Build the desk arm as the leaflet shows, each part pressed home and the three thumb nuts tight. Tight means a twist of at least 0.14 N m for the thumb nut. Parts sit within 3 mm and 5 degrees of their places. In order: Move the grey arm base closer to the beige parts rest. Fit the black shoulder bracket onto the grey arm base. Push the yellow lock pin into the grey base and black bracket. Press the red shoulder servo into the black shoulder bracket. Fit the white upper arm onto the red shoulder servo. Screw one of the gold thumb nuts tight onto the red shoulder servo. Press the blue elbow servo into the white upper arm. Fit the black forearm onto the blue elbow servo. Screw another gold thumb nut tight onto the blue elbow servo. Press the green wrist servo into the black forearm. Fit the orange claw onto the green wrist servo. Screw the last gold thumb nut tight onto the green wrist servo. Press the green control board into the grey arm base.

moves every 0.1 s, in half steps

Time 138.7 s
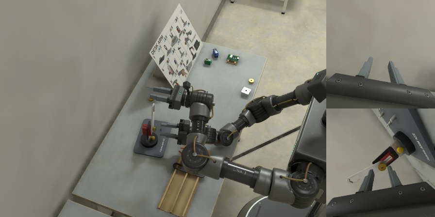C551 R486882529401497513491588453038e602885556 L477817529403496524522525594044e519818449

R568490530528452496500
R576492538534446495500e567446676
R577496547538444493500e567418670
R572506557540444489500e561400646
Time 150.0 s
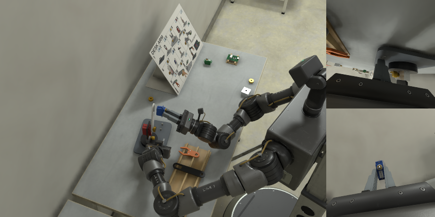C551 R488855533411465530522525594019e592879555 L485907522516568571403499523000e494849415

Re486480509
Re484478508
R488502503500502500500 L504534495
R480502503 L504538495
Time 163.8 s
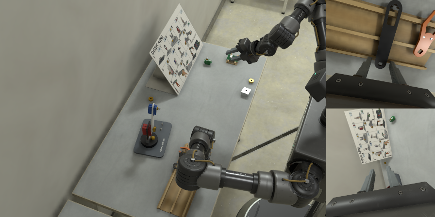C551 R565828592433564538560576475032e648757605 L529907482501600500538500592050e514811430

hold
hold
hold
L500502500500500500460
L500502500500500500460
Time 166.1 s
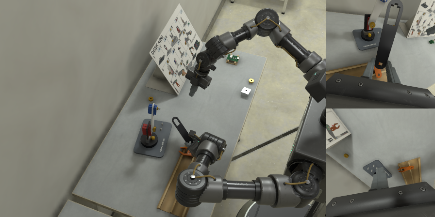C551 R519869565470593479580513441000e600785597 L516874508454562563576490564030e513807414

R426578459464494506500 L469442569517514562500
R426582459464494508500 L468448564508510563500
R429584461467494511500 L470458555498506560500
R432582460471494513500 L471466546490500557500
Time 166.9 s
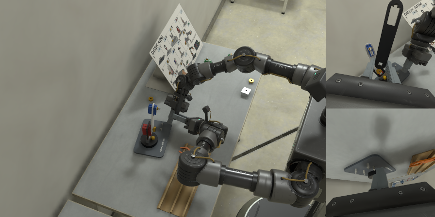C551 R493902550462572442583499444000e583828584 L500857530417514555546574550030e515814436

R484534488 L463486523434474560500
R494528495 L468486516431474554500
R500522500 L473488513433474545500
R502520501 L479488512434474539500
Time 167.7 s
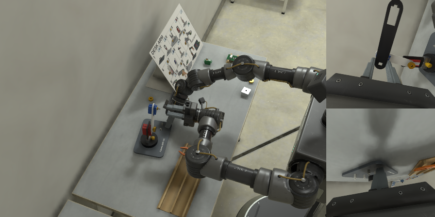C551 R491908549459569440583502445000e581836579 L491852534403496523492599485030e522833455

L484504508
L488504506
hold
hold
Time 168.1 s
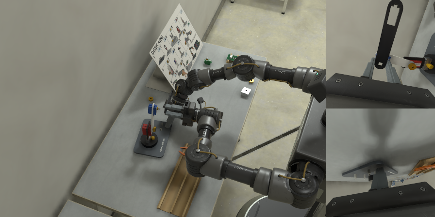C551 R491908549459569440583502445000e581836579 L490852534403496523493599485030e522832455

hold
hold
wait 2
L491506506
L488508506
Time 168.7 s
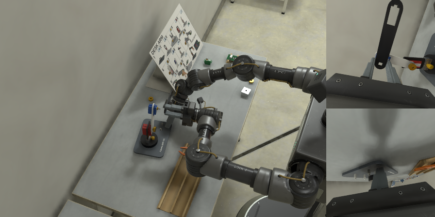C551 R491908549459569440583502445000e581836579 L490852534403496523493599485030e522832455

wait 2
L493506502
hold
R504540501
R506542502 L486504505
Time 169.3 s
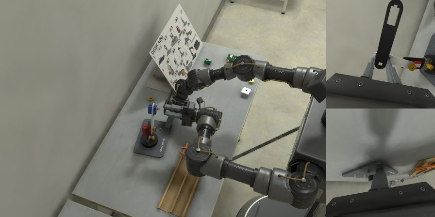C551 R491908549459569440583502445000e581836579 L489853534403496523493599485030e522831456

R507546500 L477504508
R507548500 L467504511
R507550500 L460504511
L463504510498500496500
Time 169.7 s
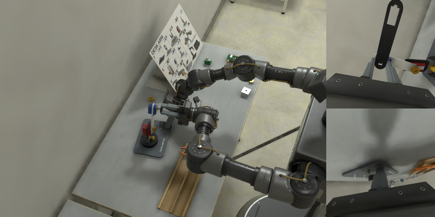C551 R491908549458568440583502445000e581836579 L486852536403496523492599485030e522827457

L469506509498500493500
L470504508497500490500
L470504508497500490500
L469504509499500492500
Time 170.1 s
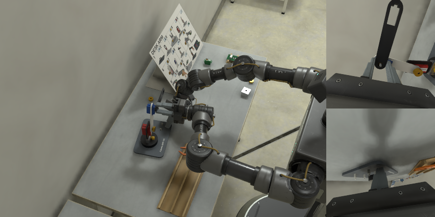C551 R491908549458568440583502445000e581836579 L479852537403502523498599483030e522825457

L470506510499500494500
L471506509499498494500
L469508509
L470508508500498497500
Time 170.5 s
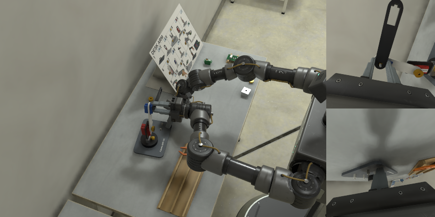C551 R492908549458568440583502445000e582837579 L477851538403506523501598482030e522824457

L472508507
L472508507
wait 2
R502552501 L471508506
L470510508
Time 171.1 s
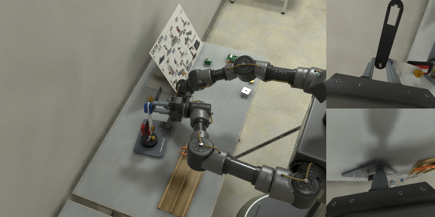C551 R492908549458568440583502445000e581837579 L477851538403506522502598482030e522824458

R503554502 L467510508
L464510508501500498500
hold
R500556503
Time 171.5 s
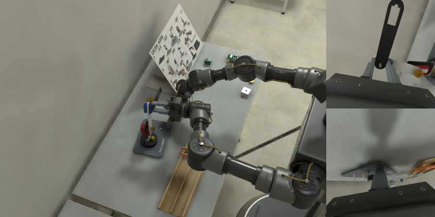C551 R492908549458568440583503445000e582837579 L476851538403507523503598482030e522824458

hold
hold
L476508505
L483508503500498503500
L494508501502500507500
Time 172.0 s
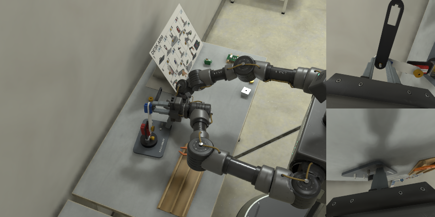C551 R491908549458568440583503445000e581837579 L477852538403506523502598482030e522824457

L507508498504500508500
L512510497503498510500
L516510499502500511500
L512510501
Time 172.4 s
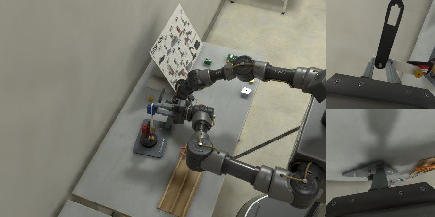C551 R491908549458568440583502445000e581837579 L480852536403499523495599485030e522825458

L503508502499498502500
L499508504
hold
hold
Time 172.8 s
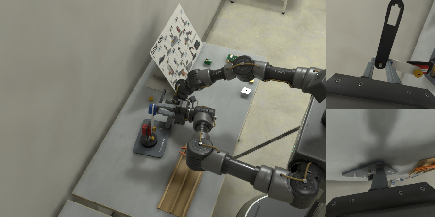C551 R491908549458568440583502445000e581837579 L482852536403495523492599485030e523825458

L492506504500500500500
hold
hold
hold
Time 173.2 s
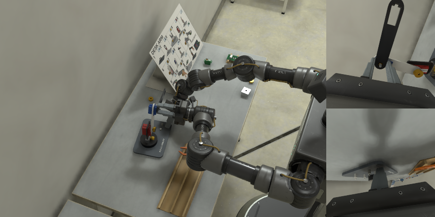C551 R491908549458568440583502445000e582837579 L481852536403495523492599485030e523825458

L492508504
hold
hold
hold
L492508504
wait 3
L492508504498500499513
hold
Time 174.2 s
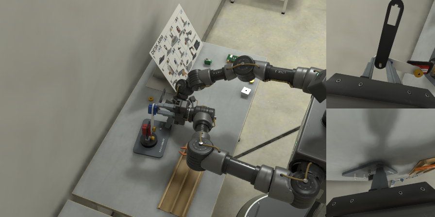C551 R491908549458568440583502445000e581837579 L481852536403496523492599485031e523825458

L492508504500500500500
L489508505
R507552500504500491500 L492508504
R503528500502500494500 L512510501500500497500
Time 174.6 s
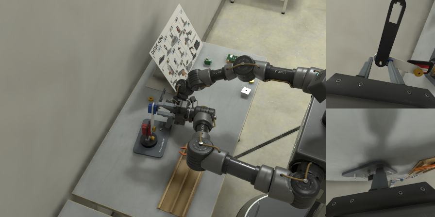C551 R491908549458568439583502445000e582837579 L482852536403495523492599485043e523825458

R496502499501500498500 L532510496499500494500
R494480498502500501500 L541512495509506487500
R498462499503498502500 L540514492523514475460
R518446503511488513500 L536528482537518460460
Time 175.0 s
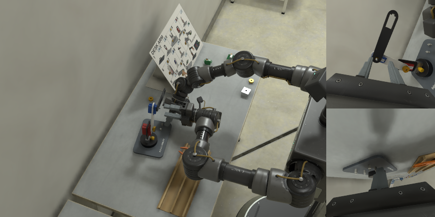C551 R490904549458567439584503445000e583833582 L489855535404504528502600493043e521833452

R535440510520476527540 L524548470545520446460
R553434522529466541540 L503572465545520439460
R569426531535458548540 L488586462542516436500
R583424536537456547540e577412581 L479592460538512434500
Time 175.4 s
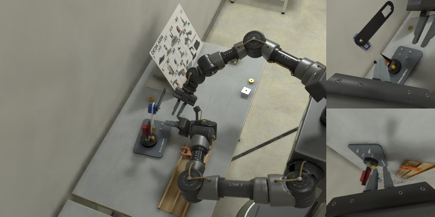C551 R503887554452568444588541475022e594819600 L490871527420536548551583523000e516839432

R592430537539456546529e582412570 L476594458536508430500
R593440538538456543500 L473594458530502428500
R596446545541456539500 L472598460527498426500
R597454551541456535500e598454552 L475592467525496429500
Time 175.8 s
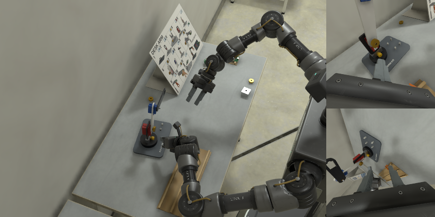C551 R524874563448569449571568519044e614801613 L484892519447561559585538537000e517847414

R600460553542456533500e607470551 L480586470520492433500
R601468554542456531500e607478543 L487566478516492445500
R603474556542454528500e604488537 L492548484511494458500
R604482558544452525500e602498530 L497536490504496478500
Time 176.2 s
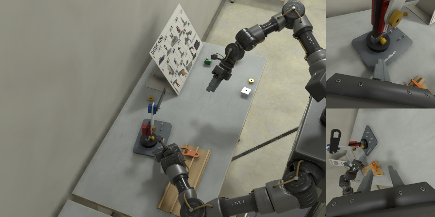C551 R546867574449573454541568561044e637797623 L481905514468570564590501544000e519852409

R606490562546452521500e604502524 L500532497500498493500
R604498564546450519500e599508518 L500524500
R605504567548446515500e591512512 L500518500
R601514569549444511500e583518509 L500528500
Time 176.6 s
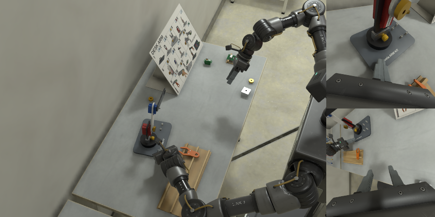C551 R567866586453579462509547588044e659798627 L482907514469570564590500544000e520854410

R597522574550440509500 L501540498
R593532576551434505500 L500542497
R588542576550430499500
R581550576548426495500
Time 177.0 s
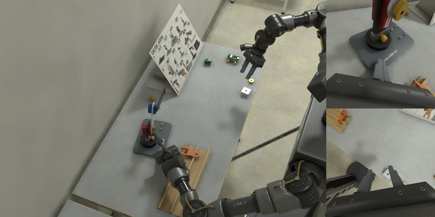C551 R589872601464589474461511592044e674802627 L482907515468568566590500544000e520855409

R569554575546424491500
R559562572542422486500
R546566569537422483500
R530566561533424479500
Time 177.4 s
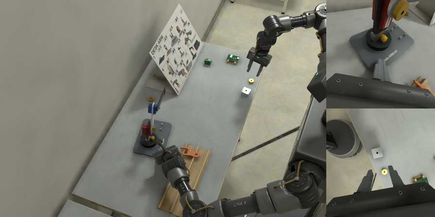C551 R604886618485598489413492549044e674804627 L482907515468568566590500544000e520855409

R517564555528428478500
R505554541520442483500
R500542530513458485500 L500544493
R497530518509476491500
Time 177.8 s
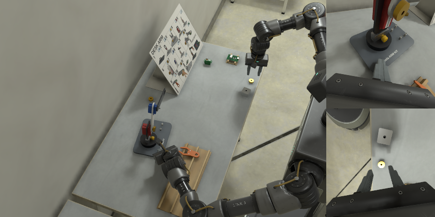C551 R606896625498600498401499513044e663804628 L482907515468568566590500544000e521855409

R494520508
R493512502
R494508501
hold
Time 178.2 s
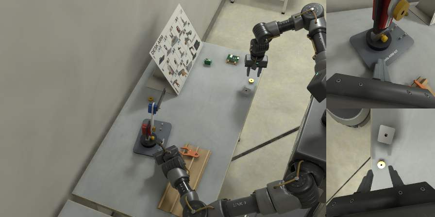C551 R607899626499600500400499509044e661804628 L482907515468568566590500544000e521855409

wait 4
R496500502
hold
hold
hold
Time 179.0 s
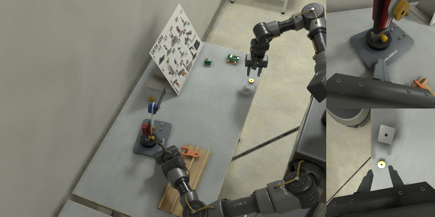C551 R607898626499600500400499510044e662804628 L482907515468568566590500544000e521855409

R493510502500492497500 L502546494
R492520501500484497500 L502548494
R492532501501476498500 L502550494
R490540500501472498500e478500499 L502552494
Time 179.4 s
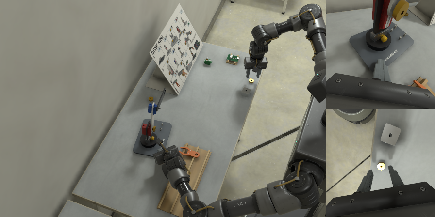C551 R606903626500600500400500496044e659806628 L482907515467567566590500544000e521856409

R490542500500476497500e460472493 L503554492
R492528501500486500500e469468492
R493512502500496500500
R494504501
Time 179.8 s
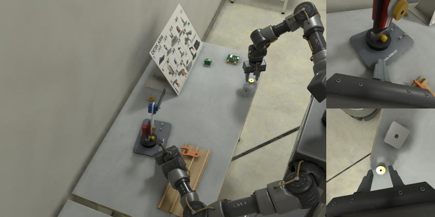C551 R606908626500600501401500487044e653801627 L482907515467567567590500544000e521856409

hold
hold
R492486501 L500554493
R493470500501498498500
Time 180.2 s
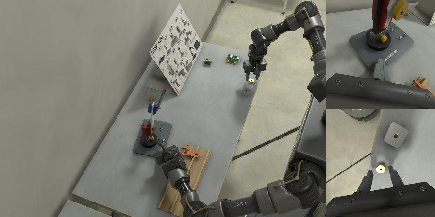C551 R606907626500600500401500487044e654801627 L482907515467567567590500544000e521856409

R493462500
R493464500
R493476502
R493492502
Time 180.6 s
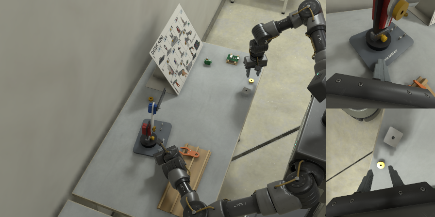C551 R606899626500600501401500486044e656797626 L482907515467567567590500544000e521856409

hold
R492502501
hold
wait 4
L503556492
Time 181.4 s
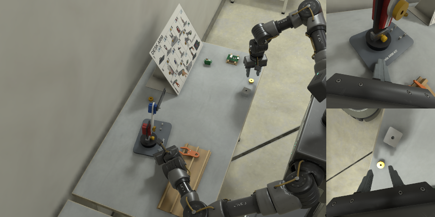C551 R606898626501600501401501486044e656797626 L482907515467567567590500544000e521856409

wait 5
R493504502
hold
R492504501
R492504501
hold
hold
hold
R493504500
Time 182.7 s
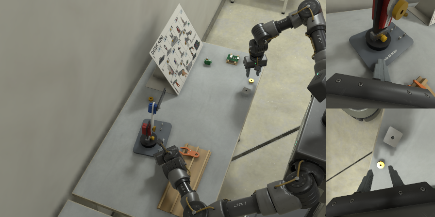C551 R606899626501600501401501486044e656797626 L482907515467567567590500544000e521856409

R493502500498498499500
hold
R492502501500500500500
hold
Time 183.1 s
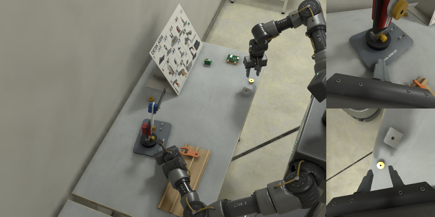C551 R606898625500600501401500485044e656797626 L482907515467567567590500544000e521856409

R493502502
hold
R493504502
R492512501
R492522501
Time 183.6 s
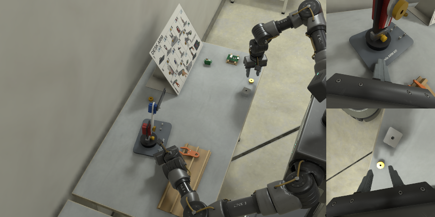C551 R606899625500600501401500485044e656797626 L482907515467567567590500544000e521856409

R492534501
R492544501498502499500
R494544501
R494528501
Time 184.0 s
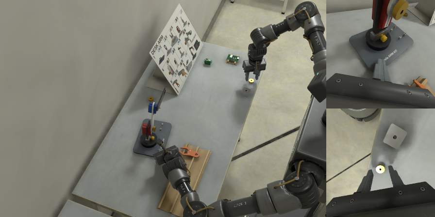C551 R606907625500600500401500486044e654801627 L482907515467567567590500544000e521856409

R493510502501500498500
R492502501
hold
hold
